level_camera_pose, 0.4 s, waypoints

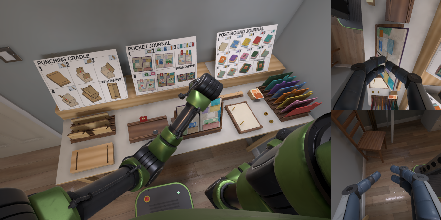R 587 706 65, 13 71 -69, -99 4 -15, 21, tips 0 -20 145, 12 18 147, -12 18 146. L 144 608 407, 8 100 3, -24 -1 97, 0, tips 0 7 145, 12 -7 147, -12 -7 147. Base. Camera 1704, 0 85 53, 100 0 0
R647676266513571431401504485021t500500500i500500500m500500500 L536652352508600503476499597000t500500500i500500500m500500500 B500500500

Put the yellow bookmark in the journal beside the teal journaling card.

R646676266514571431401504484021 L552653358508600504476498597000t500495498i500503498m500503498 B499500500
